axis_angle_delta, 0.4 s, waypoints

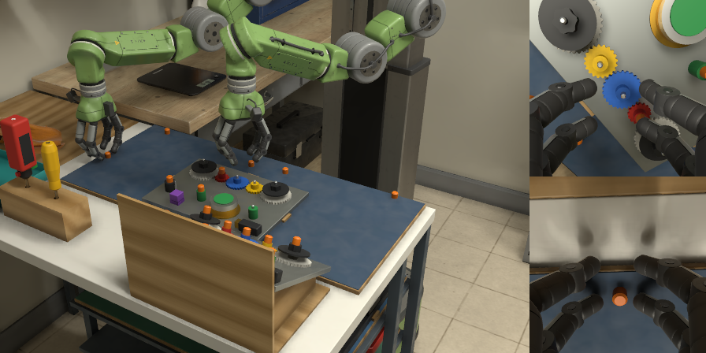R 594 -339 29, 0 0 -100, -99 -11 0, 27, tips 18 -21 147, 18 21 147, -18 21 146, -18 -21 146. L 501 33 100, 6 3 -100, 87 -49 4, 34, tips 19 25 147, 18 -25 146, -18 -26 146, -18 25 146. Base. Camera 1470 883 793, -67 -54 -50, -63 78 -1

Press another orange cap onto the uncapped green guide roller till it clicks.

right position: 0.0 0.0 0.0; gripper: 2.7; thumb: 0.0 0.0 0.0; index: 0.0 0.0 0.0; middle: 0.0 0.0 0.1; ring: 0.0 0.0 0.0
left position: -7.8 3.3 -0.8; rotation: -0.06 0.09 0.99 27.7; gripper: 3.4; thumb: 0.0 0.0 0.0; index: 0.0 0.0 0.0; middle: 0.0 0.0 0.0; ring: 0.0 0.0 0.0
base: 0.0 0.0 0.0
